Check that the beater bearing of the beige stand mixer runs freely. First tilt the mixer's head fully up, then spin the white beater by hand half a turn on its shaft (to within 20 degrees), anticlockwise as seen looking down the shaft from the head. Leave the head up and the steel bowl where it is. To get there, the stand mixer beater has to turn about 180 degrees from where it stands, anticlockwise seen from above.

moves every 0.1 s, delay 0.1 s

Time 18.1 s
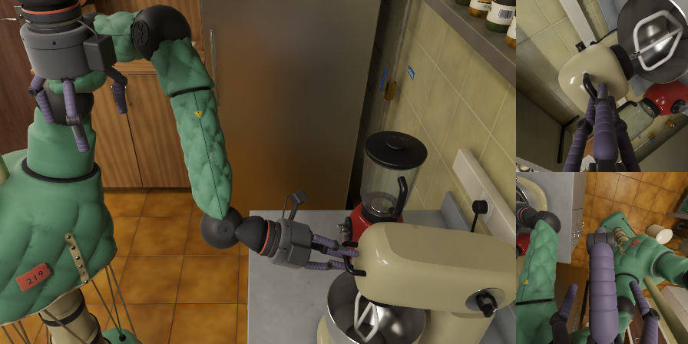C538 R441581380500600500429500430102e354529381 L544652381593536500464593500018e460568434

L534437498500501509500
L538440498500500509500
L542443498500500509500
L544447499499500508500
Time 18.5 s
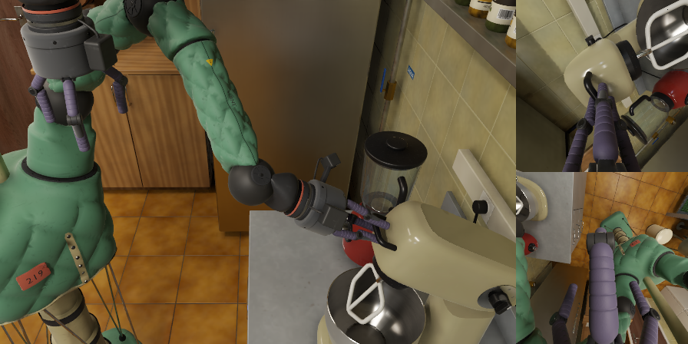C538 R441581380500600500429500430102e354529381 L557632381588548500452588501018e458557441

L543453499499501508500
L541459499499501507500
L534467499499501505500
L528474498499501503500
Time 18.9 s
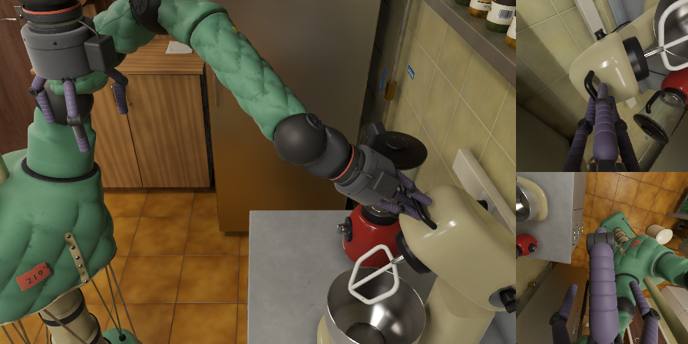C538 R442581380500600500429500430102e354530381 L570620381583556500444583501018e460557441

L519481498499501502500
L511488498499500501530
hold
L501494498500500499500
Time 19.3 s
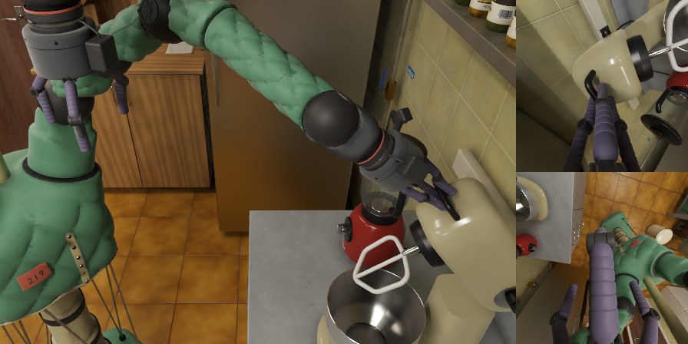C538 R442581380500600500429500430102e354529381 L576616381580560500440580501018e463560438

hold
L499496498
hold
hold
